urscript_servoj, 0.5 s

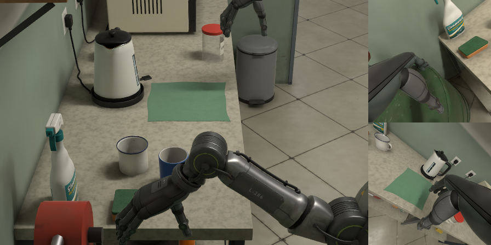R joints -13 88 121 61 -48 37, 481 -562 1125, -1 0 -100, 100 0 -1, 103, tips 18 -2 149, 25 116 150, 5 121 149, -15 118 145, -34 119 125. L joints 30 12 94 8 -86 9, 728 265 1013, 0 0 -100, -100 0 0, 114, tips 18 13 147, 25 -124 148, 5 -124 149, -15 -125 145, -33 -123 122. Torso joints 905. Camera 633 1280 1932, 2 -85 -53, -100 -2 -2
servoj([-0.2289, 1.5367, 2.1032, 1.0616, -0.8436, 0.6439]) # right
rq_move(25) # right
set_thumb([0.018, -0.002, 0.149]) # right
set_index([0.025, 0.116, 0.150]) # right
set_middle([0.005, 0.121, 0.149]) # right
set_ring([-0.015, 0.118, 0.145]) # right
set_little([-0.034, 0.119, 0.125]) # right
servoj([0.5323, 0.2088, 1.6425, 0.1478, -1.5088, 0.1632]) # left
rq_move(0) # left
set_thumb([0.018, 0.013, 0.147]) # left
set_index([0.025, -0.124, 0.148]) # left
set_middle([0.005, -0.124, 0.149]) # left
set_ring([-0.015, -0.125, 0.145]) # left
set_little([-0.033, -0.123, 0.122]) # left
set_torso([0.905])

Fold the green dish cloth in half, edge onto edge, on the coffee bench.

servoj([-0.0459, 1.1390, 2.0472, 0.9010, -1.1584, 0.4515]) # right
rq_move(51) # right
set_thumb([0.018, 0.002, 0.148]) # right
set_index([0.025, 0.109, 0.149]) # right
set_middle([0.005, 0.108, 0.149]) # right
set_ring([-0.015, 0.108, 0.145]) # right
set_little([-0.033, 0.108, 0.129]) # right
